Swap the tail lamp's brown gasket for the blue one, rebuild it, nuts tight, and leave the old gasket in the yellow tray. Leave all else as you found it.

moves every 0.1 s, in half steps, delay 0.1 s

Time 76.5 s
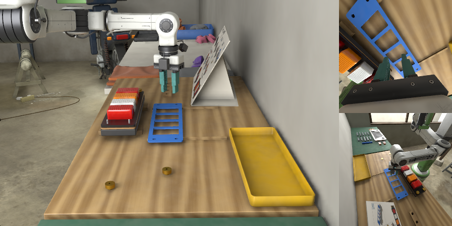C521 R497606585500600500589500454033e415545597

R455498602502512500500e447492508
R451500602502512500500e447490506
R446500598500510500500
R443500595500510500500
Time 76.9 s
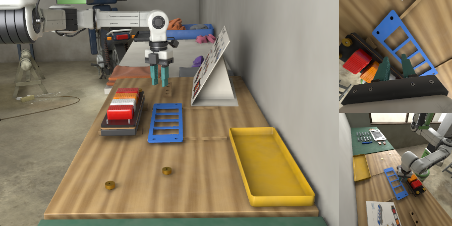C521 R485606609500600499584500446033e405543598

R437500592502512500500
R433500591502512500500
R431506584500510500500
R433520577500510500500e462504497
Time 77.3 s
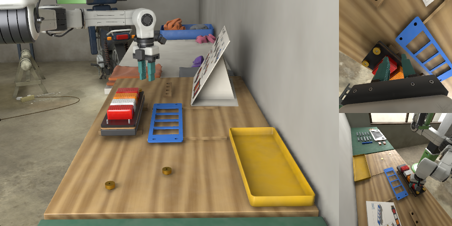C521 R471607627500600499579500439033e395544598

R447532557502512500500e474506498
R470542530502512499500
R489536510500508500500
R498518501
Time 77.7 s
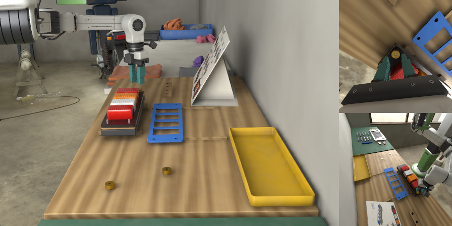C521 R465615633500600500575500434033e391547598

hold
hold
hold
R504514501
R506530499
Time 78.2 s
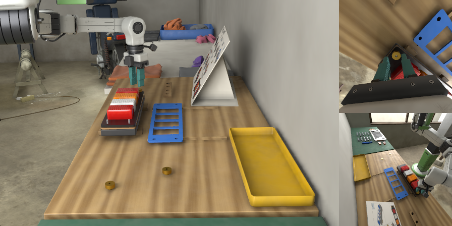C521 R465615633500600500575500434033e392548598

R504532499
R500524498502498499467
R500512500
R500504500500500500500
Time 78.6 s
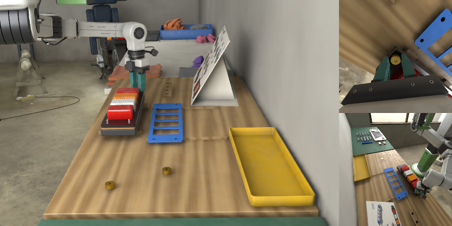C521 R466621633500600500576500434033e392551597

hold
hold
hold
R500500500500492500500
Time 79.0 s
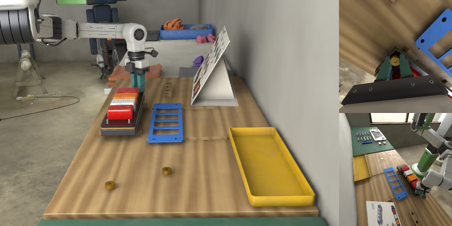C521 R466621633500600500575500434024e393551597

R500500500500450500500
R498500500500406500500e500500500
R498500500498384500500
R498500500498378500500
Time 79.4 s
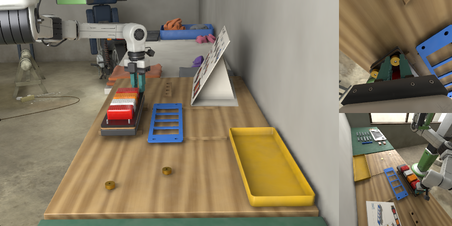C521 R466621633500600500597500474024e393551597

R498500500500378500500e499510498
R498500500500378500500
R498500500498378500500e497508497
R498500500498378500500
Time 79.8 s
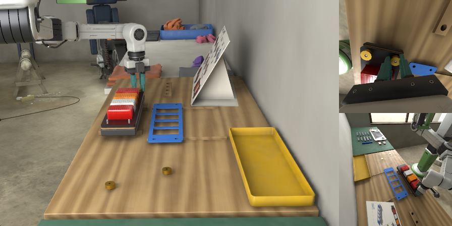C521 R466621633500600500581500559024e393553596

R498500500500378500500e500504500
R498500500500378500500
R498500500498378500500
R498500500498378500500e500510498
